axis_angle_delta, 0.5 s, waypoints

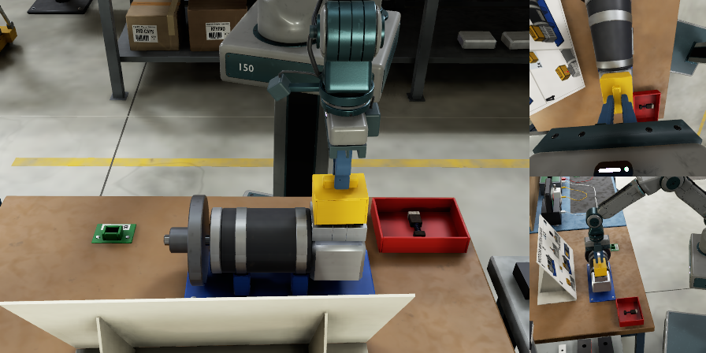R 598 216 211, -5 2 -100, -96 -28 4, 13. Camera 1316 317 741, -77 -23 -60, -29 96 0

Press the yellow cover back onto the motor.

position: -0.3 0.2 -1.1; rotation: -0.38 -0.92 0.02 3.1; gripper: 0.0
